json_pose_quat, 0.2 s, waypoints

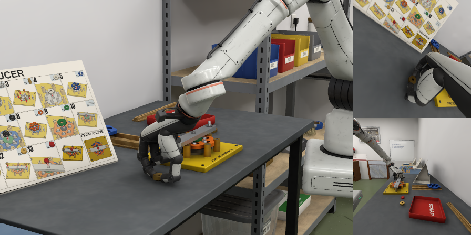R 530 354 -1, 0 0 -100, 81 -59 0, 13, tips 25 42 154, 25 89 156, 9 64 89, -14 61 80, -31 59 72. Base. Camera 159 1693 501, 23 -94 -24, -97 -24 0
{"arm": {"position": [0.530, 0.354, -0.001], "rotation": [0.000, -0.891, -0.455, 0.001], "gripper": 0.013, "thumb": [0.025, 0.042, 0.154], "index": [0.025, 0.089, 0.156], "middle": [0.009, 0.064, 0.089], "ring": [-0.014, 0.061, 0.080], "little": [-0.031, 0.059, 0.072]}, "base": [0.000, 0.000, 0.000]}

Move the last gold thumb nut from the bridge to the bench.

{"arm": {"position": [0.531, 0.354, 0.013], "rotation": [0.002, -0.891, -0.455, 0.001], "gripper": 0.020, "thumb": [0.024, 0.037, 0.154], "index": [0.024, 0.095, 0.156], "middle": [0.009, 0.063, 0.092], "ring": [-0.014, 0.060, 0.082], "little": [-0.030, 0.058, 0.074]}}
